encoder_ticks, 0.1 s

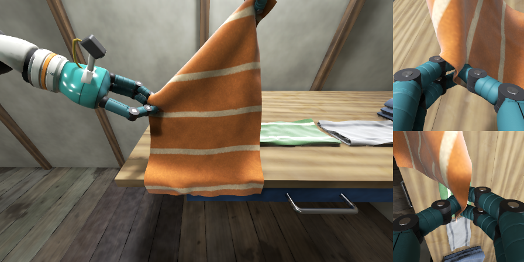R joints 132 48 -107 92 110 -76 63, 507 -110 1136, 28 -14 -95, 96 -1 28, 0, tips 0 -4 143, 12 6 145, -12 6 146. L joints 37 56 -33 110 -91 43 -143, 482 101 956, 36 -79 -50, -91 -19 -37, 0, tips 0 7 145, 12 -3 145, -12 -3 146. Torso joints 488. Base. Head 0 32. Camera 198 0 1067, 85 0 -53, 0 -100 0
3545,2598,830,3092,3305,1182,2768,0,0,-4,143,12,6,145,-12,6,146,2468,2689,1677,3305,1010,2538,420,0,0,7,145,12,-3,145,-12,-3,146,488,0,0,2048,2047,2412

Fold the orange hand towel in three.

3521,2584,825,3075,3281,1204,2767,0,0,3,139,12,0,142,-12,-2,142,2465,2666,1667,3266,1008,2527,370,0,0,-4,139,12,2,142,-12,6,142,488,0,0,2048,2047,2411
